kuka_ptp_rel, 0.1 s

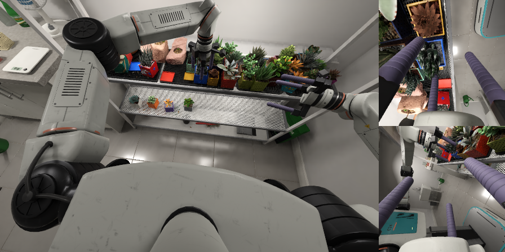R joints 131 105 44 118 -8 -60 133, 505 -298 208, 37 91 -18, 85 -41 -33, 116. L joints 97 18 83 75 65 104 -62, 677 14 108, 0 0 -100, -100 -7 0, 95. Torso joints 721. Camera 115 5 606, 41 6 -91, 13 -99 0

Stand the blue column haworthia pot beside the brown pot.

L: PTP_REL {A1 0.78, A2 2.49, A3 0.44, A4 5.08, A5 -0.80, A6 -0.49, A7 3.13}
L: GRIP(100.7)
